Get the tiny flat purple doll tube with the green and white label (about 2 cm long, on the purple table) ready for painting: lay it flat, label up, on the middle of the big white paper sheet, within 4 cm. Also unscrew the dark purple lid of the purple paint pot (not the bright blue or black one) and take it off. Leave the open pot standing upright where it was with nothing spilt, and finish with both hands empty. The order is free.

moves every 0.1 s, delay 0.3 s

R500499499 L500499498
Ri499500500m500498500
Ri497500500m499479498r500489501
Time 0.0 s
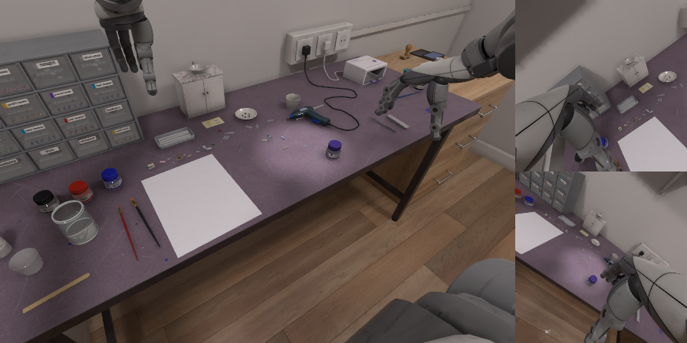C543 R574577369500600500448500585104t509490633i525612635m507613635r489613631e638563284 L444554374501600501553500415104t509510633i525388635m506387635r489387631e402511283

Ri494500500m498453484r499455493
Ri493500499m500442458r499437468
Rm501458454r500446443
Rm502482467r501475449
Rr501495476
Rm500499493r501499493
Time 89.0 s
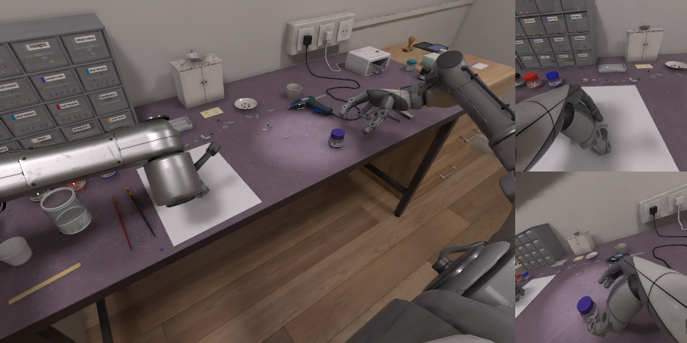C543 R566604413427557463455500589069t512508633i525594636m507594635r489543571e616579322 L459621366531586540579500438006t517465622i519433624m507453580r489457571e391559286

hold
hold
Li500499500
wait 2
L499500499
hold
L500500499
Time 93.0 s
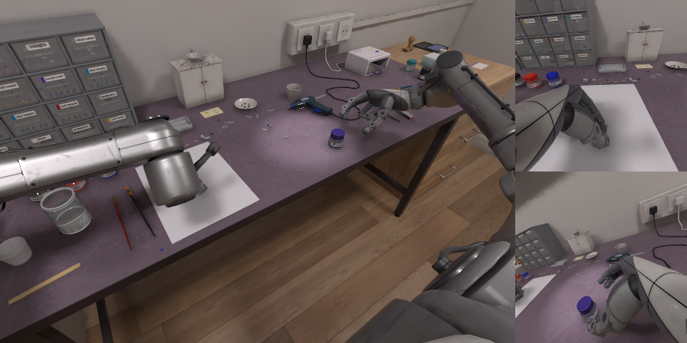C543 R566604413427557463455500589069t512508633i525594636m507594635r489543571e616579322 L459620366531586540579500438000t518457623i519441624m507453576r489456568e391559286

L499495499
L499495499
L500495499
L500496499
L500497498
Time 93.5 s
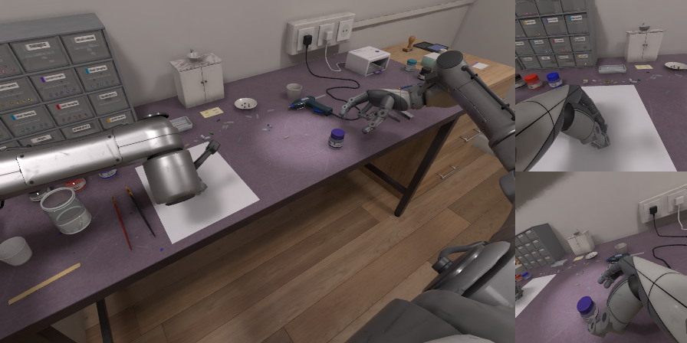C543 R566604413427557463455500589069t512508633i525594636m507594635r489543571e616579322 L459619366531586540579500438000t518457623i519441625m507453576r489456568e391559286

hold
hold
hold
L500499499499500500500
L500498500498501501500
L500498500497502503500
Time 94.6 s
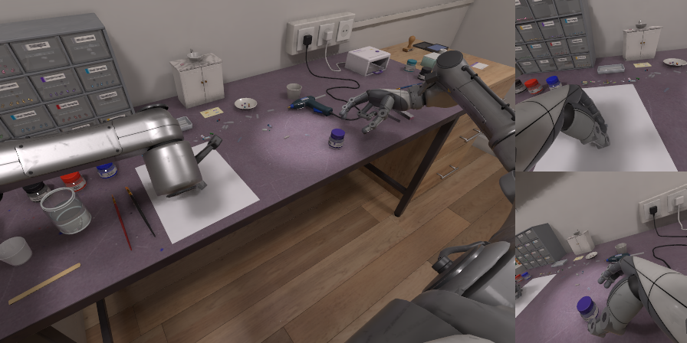C543 R566604413427557463455500589069t512508633i525594636m507594635r489543571e616579322 L459618365529589535577500436000t518457623i519441625m507453576r489456568e392556286

L500497500494504507500
L500497500494504507500
L501497500493505506500
L500497500493505506500
L500498500495505507500
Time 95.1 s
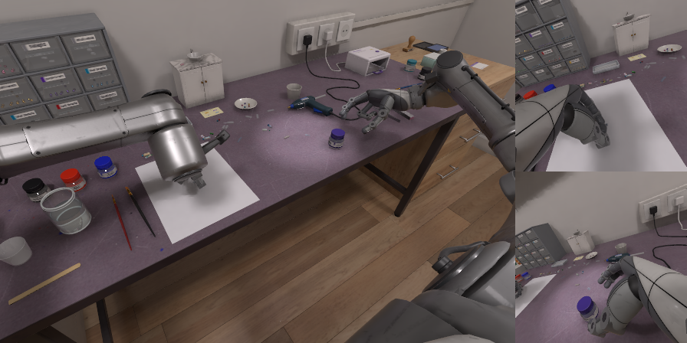C543 R566604413427557463455500589069t512508633i525594636m507594635r489543571e616579322 L459617366520595522571501430000t519456623i519441625m507453575r489456567e396551289

L500497499496506507500
L501498499497507507500
L500499499497507507500
L501499499498507507500
L501498499498507507500
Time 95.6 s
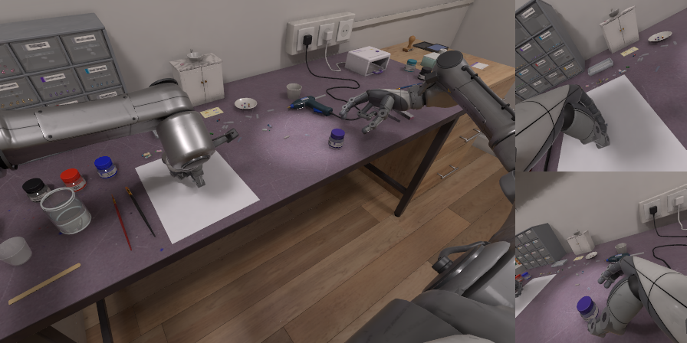C543 R566604413427557463455500589069t512508633i525594636m507594635r489543571e616579322 L459616366510599511564501423000t519456623i519441625m507453575r489456567e400548291

L501498499497507507500
L500499499497507508500
L500499499498507508500
L501499498498506507500
L501499498497506507500
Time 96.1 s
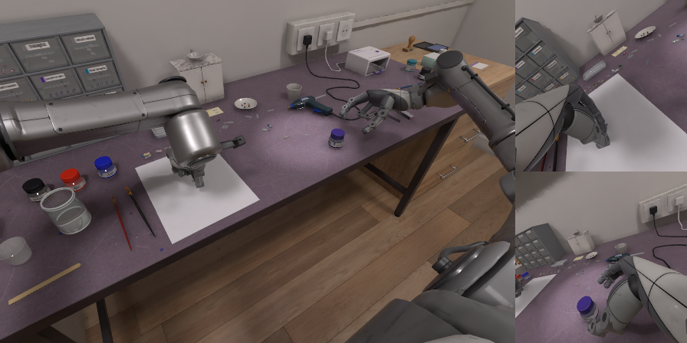C543 R566604413427557463455500589069t512508633i525594636m507594635r489543571e616579322 L459616366499600505553505416000t519456623i519441625m507453575r489456567e404544292

L501499499497507507500
L501498499497507507500
L501499499498507507500
L501499499498507508500
L501499499498507508500
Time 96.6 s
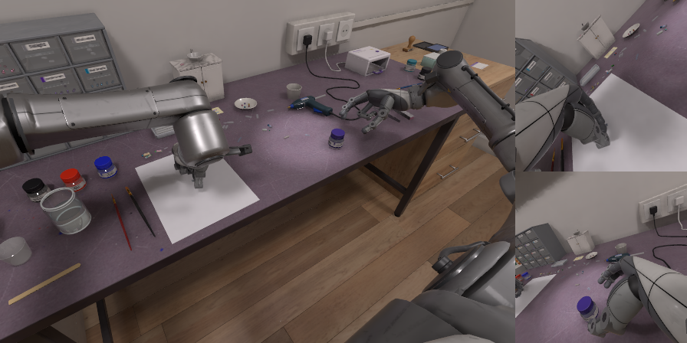C543 R566604413427557463455500589069t512508633i525594636m507594635r489543571e616579322 L459616365486599501542507409000t519456623i519441625m507453575r489456567e407542294

L501498499497507507500
L501499498497507507500
L501499498497507507500
L501499498498507507500
L501499499498507507500
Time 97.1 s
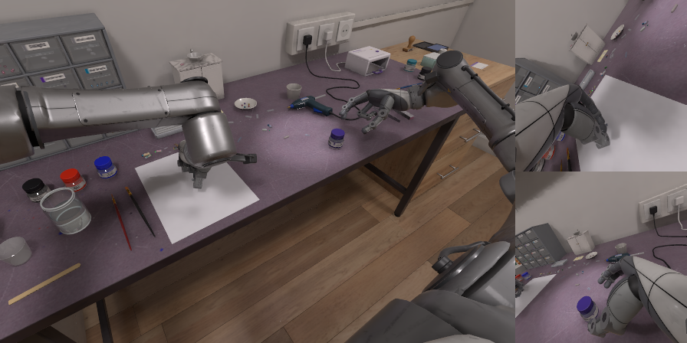C543 R566604413427557463455500589069t512508633i525594636m507594635r489543571e616579322 L459616365473596499529507405000t519456623i519441625m507453575r489456567e411539295

L500500499497507507500
L500500499497506507500
L501499498498506507500
L501499498498507507500
L501499498497507508500
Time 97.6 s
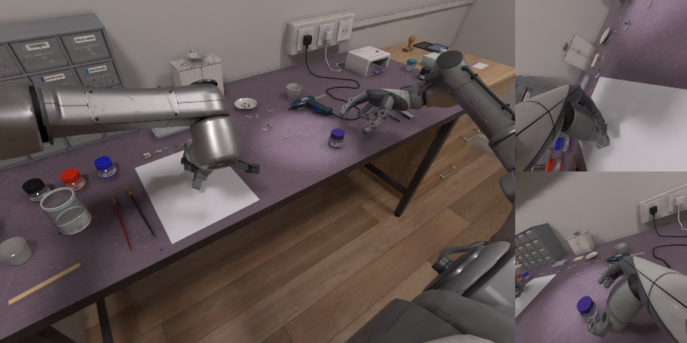C543 R566604413427557463455500589069t512508633i525594636m507594635r489543571e616579322 L459616365461592498516505401000t519456623i519441625m507453575r489456567e415537296

L500499498497507508500e507502502
L501499498498507507500
L501500498498507507500
L500499498499507507500
L501499498500507508500
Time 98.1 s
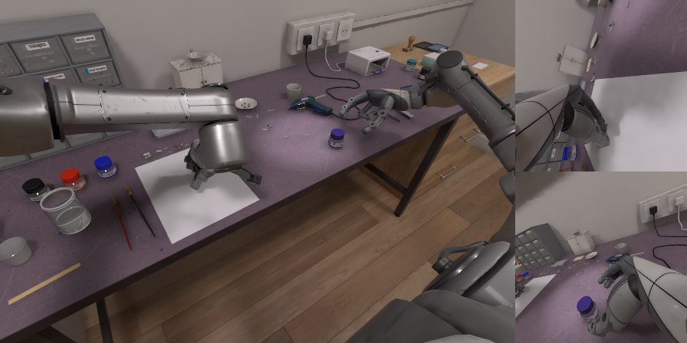C543 R566604413427557463455500589069t512508633i525594636m507594635r489543571e616579322 L459616365449586500504502400000t519456623i519441625m507453575r489456567e418536296

L500499498501507508500
L500500497502507508500
L500500497502507507500
L500500498502507507500
L500499498501506507500
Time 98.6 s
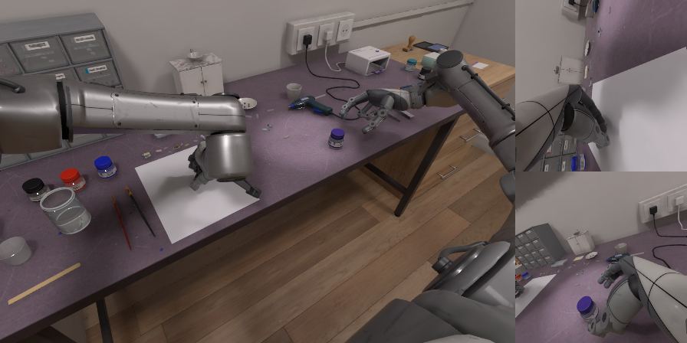C543 R566604413427557463455500589069t512508633i525594636m507594635r489543571e616579322 L459616365438578506491501400000t519456623i519441625m507453575r489456567e421534297

L500499498501504505500
hold
L500499498500500500500
hold
hold
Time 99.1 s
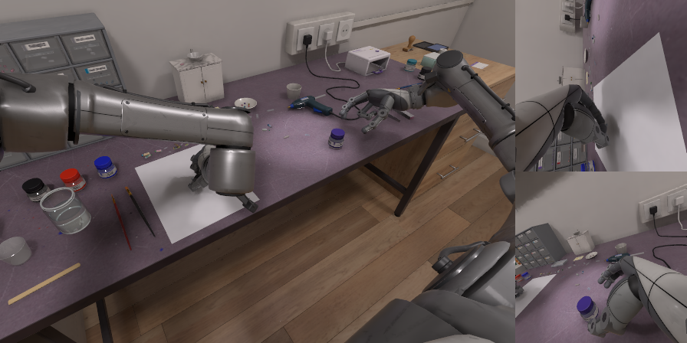C543 R565604413427557463455500589069t512508633i525594636m507594635r489543571e616579322 L459616365431571515481502402000t519456623i519441625m507453575r489456567e424532297

L500499499500501501500
L499499499501502503500
L499500498501503504500t501498499
L499500498501504506500t501498499
L499500498502506507500t501498499m500500501r500500501
L500500497502507509500
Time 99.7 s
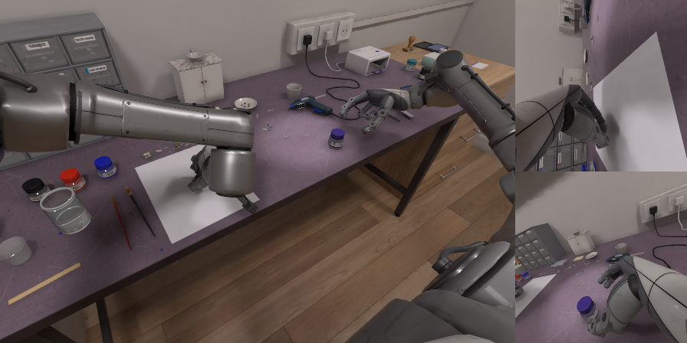C543 R566604413427557463455500589069t512508633i525594636m507594635r489543571e616579322 L458616364430570516480502402000t519456623i519441625m507453575r489456567e424532297

L500501497502507509500
L500501497502507509500
L499501497502507509500
L499501497502506510500
L500501498503504510500
